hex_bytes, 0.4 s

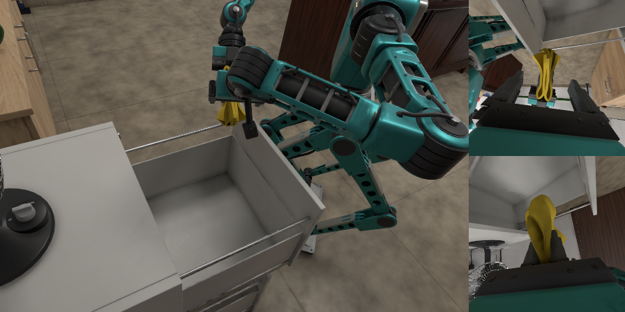R 46 524 664, 2 63 -78, 100 0 3, 18. L 54 458 581, -3 77 64, -100 0 -3, 90. Camera 1326, 8 74 66, 99 -11 0

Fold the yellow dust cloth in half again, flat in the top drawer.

8798067F07EB9397E5D1B88E7EE8B77E26EC7E60B5
